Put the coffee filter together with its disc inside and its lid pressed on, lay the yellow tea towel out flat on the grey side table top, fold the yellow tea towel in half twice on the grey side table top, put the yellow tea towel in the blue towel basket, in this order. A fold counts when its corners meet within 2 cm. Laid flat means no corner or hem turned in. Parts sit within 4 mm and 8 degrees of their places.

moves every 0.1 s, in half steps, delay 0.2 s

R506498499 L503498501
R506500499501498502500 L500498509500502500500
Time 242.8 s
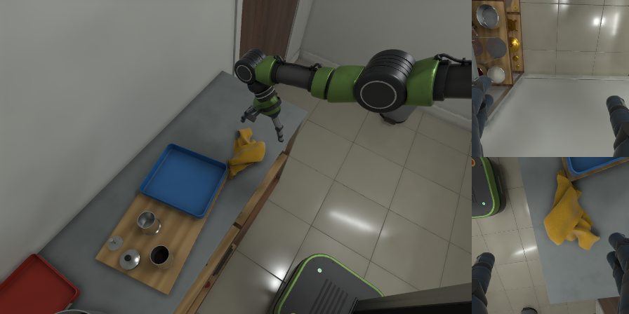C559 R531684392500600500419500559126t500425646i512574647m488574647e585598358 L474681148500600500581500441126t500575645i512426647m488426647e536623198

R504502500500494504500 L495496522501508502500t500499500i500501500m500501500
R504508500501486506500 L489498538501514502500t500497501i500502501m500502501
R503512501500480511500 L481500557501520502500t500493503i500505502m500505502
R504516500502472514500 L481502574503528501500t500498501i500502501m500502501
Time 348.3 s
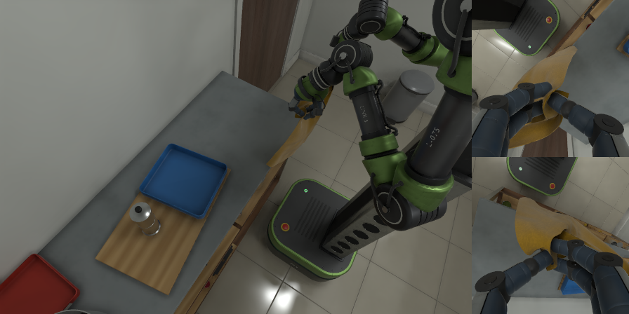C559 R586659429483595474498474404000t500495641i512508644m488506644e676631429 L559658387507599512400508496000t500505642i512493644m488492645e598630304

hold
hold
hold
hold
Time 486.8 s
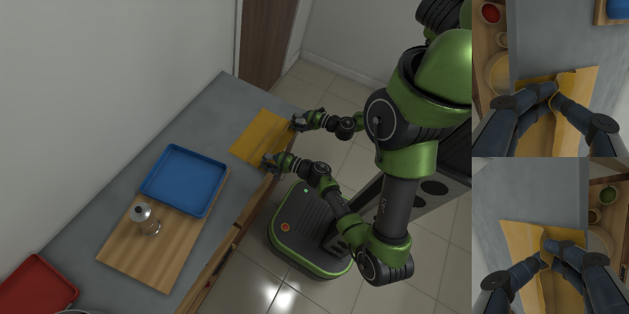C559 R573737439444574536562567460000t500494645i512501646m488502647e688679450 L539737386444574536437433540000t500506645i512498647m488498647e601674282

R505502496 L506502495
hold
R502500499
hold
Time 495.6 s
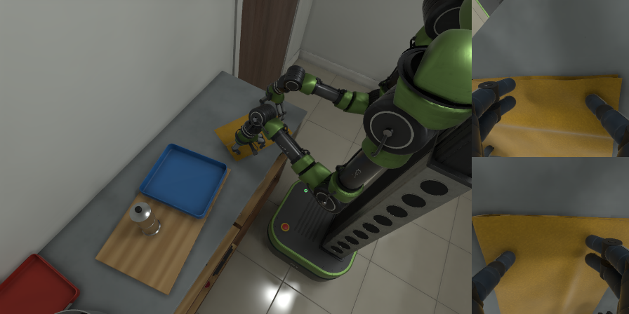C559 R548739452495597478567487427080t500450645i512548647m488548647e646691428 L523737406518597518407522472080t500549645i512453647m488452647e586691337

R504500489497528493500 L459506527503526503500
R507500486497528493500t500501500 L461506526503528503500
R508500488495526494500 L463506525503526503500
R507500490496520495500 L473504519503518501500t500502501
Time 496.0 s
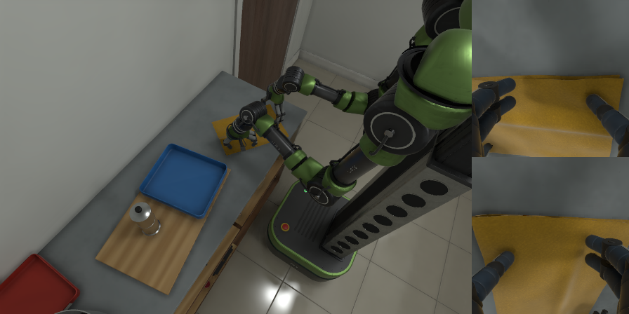C559 R548738451493597478555485418082t500449645i512548647m488548647e645691429 L515737411518597517403521486081t500550645i512453647m488452647e581691342

Rt500502500
L496504502502504499500t500501501
Rt500502500
L502504499
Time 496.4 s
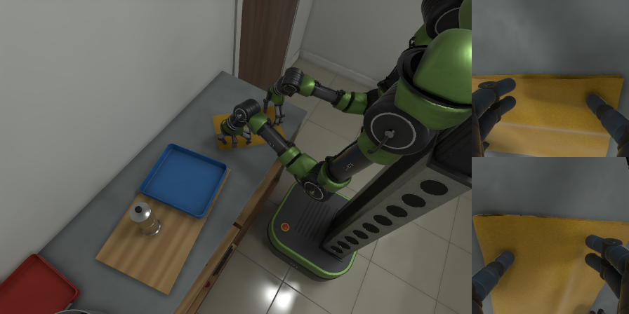C559 R549738450493597477544482412081t500450645i512548647m488548647e644691429 L510737414518597516402519498081t500550646i512453647m488452647e577690345

Rt500502500
R504502494499504498500 L495504504499506498500t500501500
R506500489498514496500 L486504513502514499500
R509500481497522497500 L478506519503522501500
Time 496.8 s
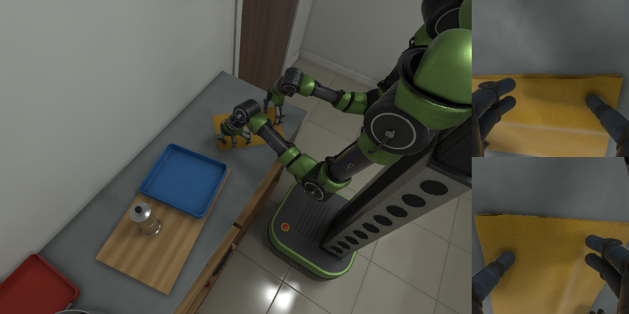C559 R549738450493597477544482412080t500451645i512548647m488548647e644691429 L509737414518597517402518499080t500550646i512453647m488452647e578690345

R510500478496526495500t500501501 L475506522503524503500t500501499
R510500474496526495500 L478508525503526503500
R513502475496526495500 L481508526503526503500
R514502472496526495500 L485506524503526501500t500502500
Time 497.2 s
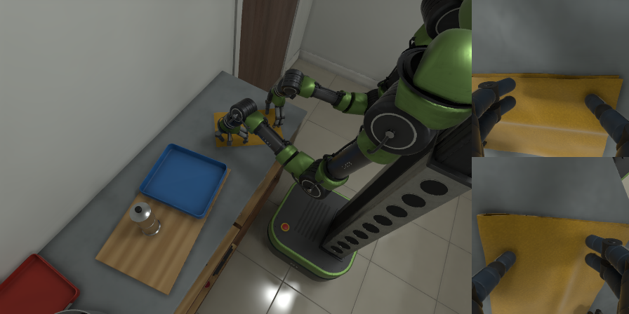C559 R550738447492597476534481408079t500451645i512548647m488548647e645691428 L506738417518597516402517509079t500549646i512453647m488452647e575690347

R514502472496526495500 L488506523501526502500
R515502469495526494500 L491506524502526504500
R517502468495526494500 L495506524503526503500t500503501
R518502468495524494500 L498506521503524503500
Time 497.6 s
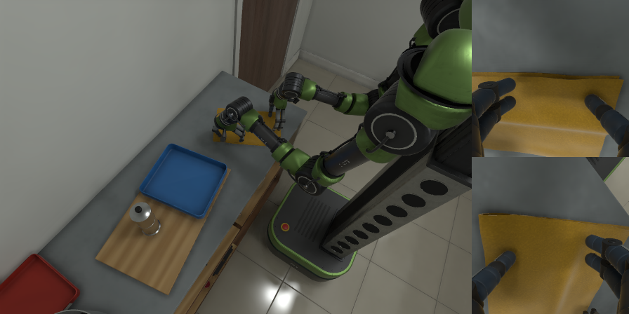C559 R552738443490597477520479404080t500451646i512548647m488548647e645691428 L503738421518597514404514524079t500549645i512453647m488452647e572689350

R518500466496524495500 L502508519503524501500
R516502467496522495500 L506508517501522502500t500501500
R514502467496522495500 L507508516501522502500
R513502470496522495500 L508508514500522500500
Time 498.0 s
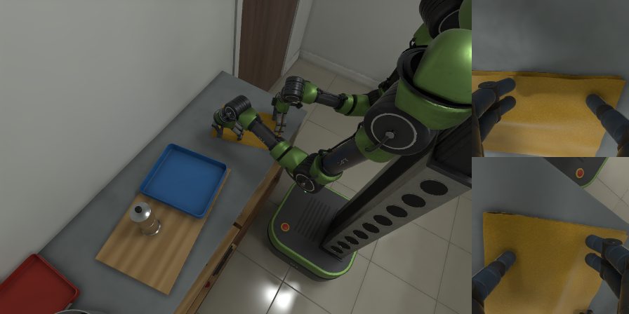C559 R554737438490597476505477403079t500451646i512548647m488548647e646691428 L502738425517598514408511537081t500550646i512453647m488452647e571688351

R513502470496520495500 L508506514502520499500
R513502470496518495500t500499500 L512506512502520499500t500499500
R513502470497516497500 L514506511500518500500
R513502470497516497500 L515506509500516500500
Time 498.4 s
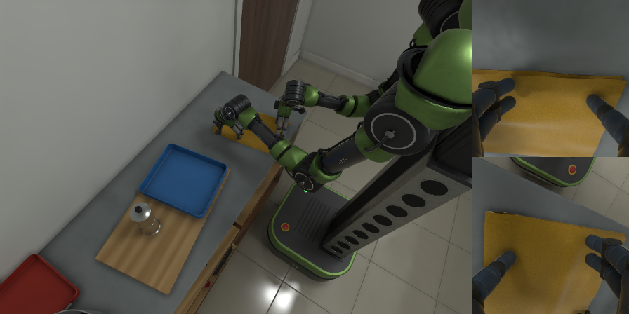C559 R556737433489597477492476403079t500452646i512548647m488548647e646691428 L503739428517598513413509548081t500551645i512453647m488452647e570688352

R512504473497514497500 L513504510500514500500t500499501
R508504479497512497500 L511504506500512500500
Lt500498501
R504504494t500501500
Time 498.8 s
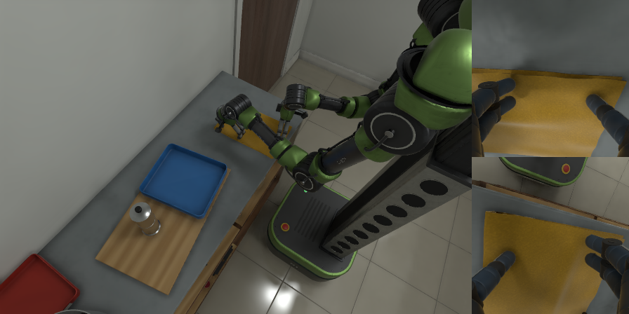C559 R558737428488597477483475405080t500451645i512548647m488548647e647691428 L504739430517598512418507556081t500550645i512453647m488452647e570688352

hold
L504504498
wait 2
R505504496 L505504498t500498500
R508504494 L511504495
R514504492 L516504493
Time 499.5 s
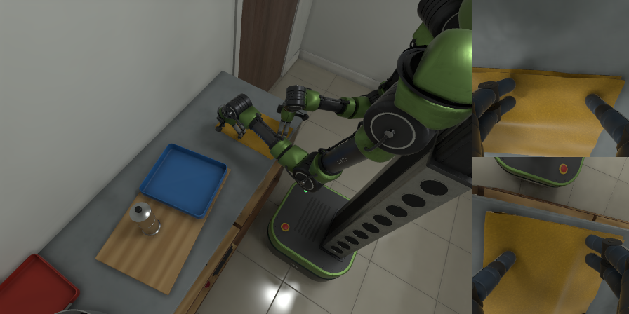C559 R558737427488597477480475405080t500451645i512548647m488548647e646691428 L505739430516598512420506559080t500550646i512453647m488452647e571688352

R519504489t500500501 L521504488
R524504485 L524504485
R526504484 L528504483t500498500
R526504484 L528504483
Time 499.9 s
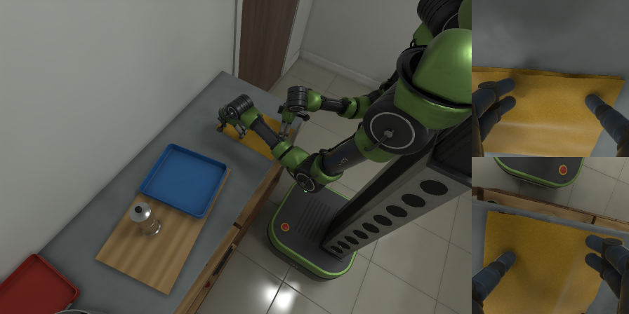C559 R560737426488597477480475405079t500452645i512548647m488548647e648691428 L507739430516598512420506559080t500549646i512453647m488452647e572689351

R524504485t500499500 L526504484
R520504487 L520504487
R517504488 L515504489
R512504492t500499500 L510504493
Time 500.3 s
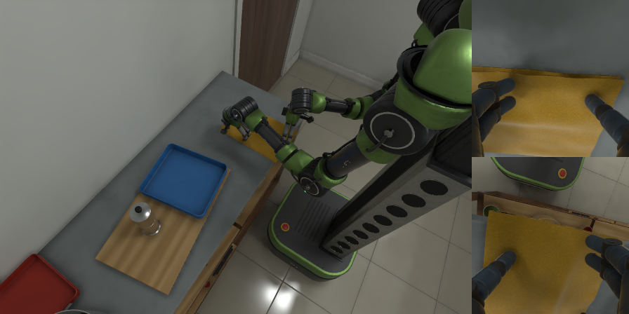C559 R563737423488597477480475405079t500452646i512548647m488548647e651691429 L511739427516598512420506559079t500549645i512453647m488452647e575690348

hold
Lt500499500
hold
Rt500499500
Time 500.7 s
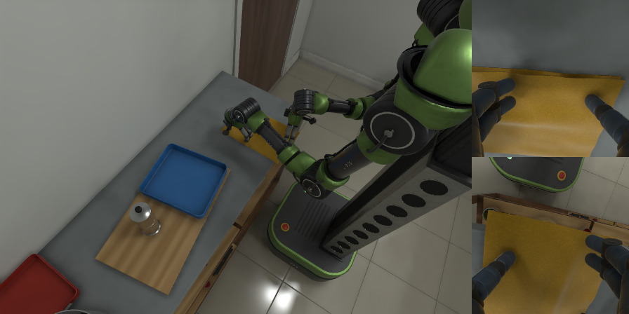C559 R565737422488597477480475405080t500451646i512548647m488548647e653691429 L512739426516598512420506559080t500549645i512453647m488452647e576690347

hold
L505504496
R505504498 L506504493
L508504490
R507504497 L508504490
R507504497 L508504490
hold
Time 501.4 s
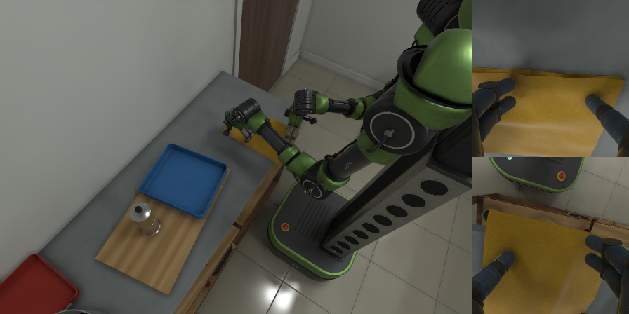C559 R566737422488597477480475405080t500451645i512548647m488548647e653691429 L513739425516598512420506559080t500549645i512453647m488452647e577690346

hold
Lt500498501
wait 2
R504502498 L503502497
R504498498498498501500 L503500497
R504490498498496501500 L503490497
R506478499498494501500 L503480497t500498500
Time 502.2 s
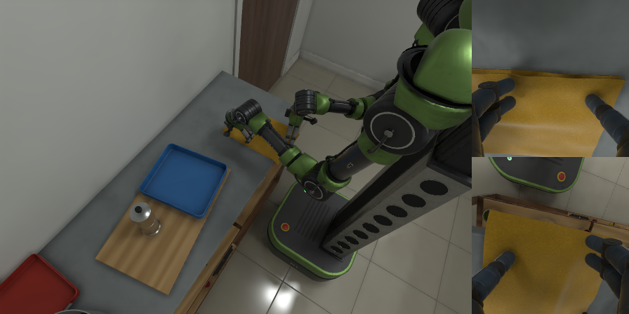C559 R566737422488597477480475405080t500451645i512548647m488548647e654691429 L513739425516598512420506559080t500550646i512453647m488452647e578690345

R507470501499490503500 L503472497
R508470503502488504500 L506468495501500502500t500500499i500501500
R507476506507482506500t500504500i500498500m500497500 L516472491502498505500i500501500
R508484507510478508500t500502500i500499500m500499500 L524478485506498508500
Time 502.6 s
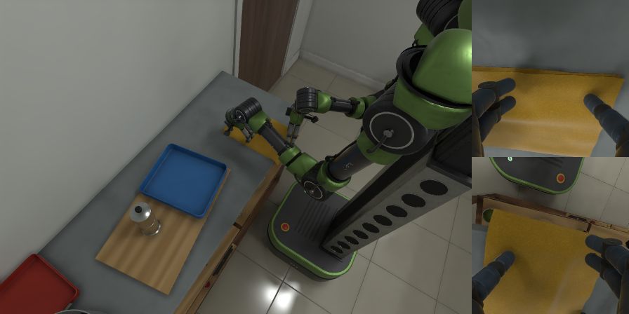C559 R567734422488596476483474405081t500450646i512548647m488548647e655691429 L514737424517598511420507559078t500548646i512453647m488452647e578690345

R509490511515474509500t500504500i500497500m500497500 L530482480508498512500m500501500
R510494513516470511500t500501500i500499500m500499500 L535484476508498514500t500499500m500499500
R511496515518470512500t500503500i500498500m500498500 L538486472507496515500t500495500i500503500m500502500
R512496517516468512500t500501500i500500499m500500499 L539488474508496514500t500498501i500502500m500503500
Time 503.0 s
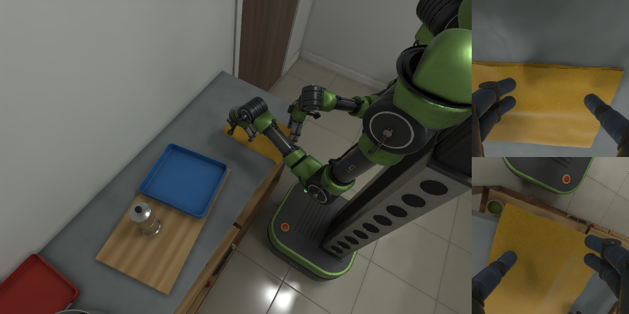C559 R568731423487597479496479402077t500453646i512547647m488546647e658691430 L517732422513598514419502559078t500548645i512453647m488452647e582691341

R513498518518470512500i500499500m500499500 L539490474509496516500t500496500i500503500
R512498517518470512500 L536490473509496516500t500501500i500501500
R511498515518470512500i500499500m500499500 L536490473507496516500
R513498514516468512500i500499500 L535490471507496516500t500499500
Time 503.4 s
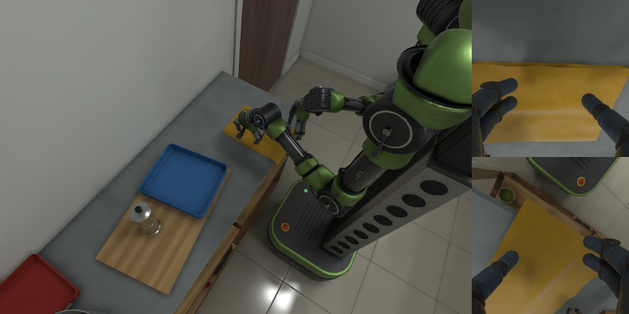C559 R570731426484598487515489402074t500455646i512545647m488545646e665690431 L523730418504598519418492557073t500545646i512455647m488455647e590691332

R514498516517468514500t500504500i500497500m500497500 L538490472509498516500t500499500i500501500m500502500
R514500516517470514500t500502500m500498500 L540490471508498514500t500498500i500502500m500503500
R514498511519472513500t500504500i500497500m500497500 L542492472509498516500t500496500i500503500
R512498508519472513500t500501500 L543496474509496516500t500498500m500503500
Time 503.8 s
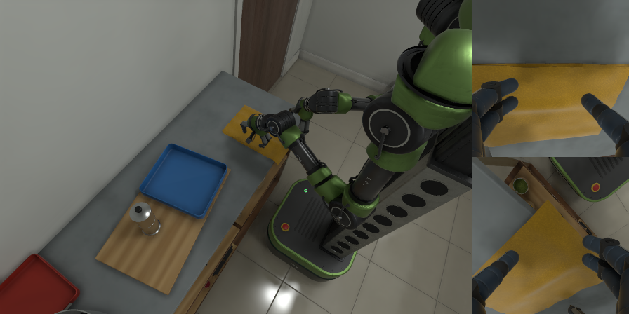C559 R571730429479598493534501406072t500455646i512544647m488544646e672688433 L528729413494597524418481554072t500544645i512456647m488455647e597690322

R513500501522474514500t500504500i500498500m500497500 L545502473510498517500t500496500i500503500m500503500
R513502494524476515500t500501500i500499500m500499500 L546506471510498517500t500499500
R513504490525476517500t500504500i500497500m500497500 L548510470510498517500t500496500i500502500
R510504489525478517500t500501500m500498500 L550510471510500517500t500499500i500501500
